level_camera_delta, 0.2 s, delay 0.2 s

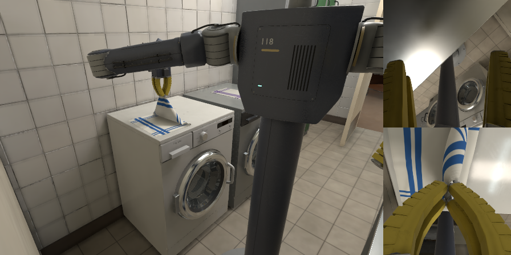R -161 317 1183, 0 100 0, 74 0 67, 0. L 287 147 205, 0 100 0, -100 0 -5, 110. Camera 1319, 0 40 92, 100 1 0

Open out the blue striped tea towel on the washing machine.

R454562458500500500499 L500500500
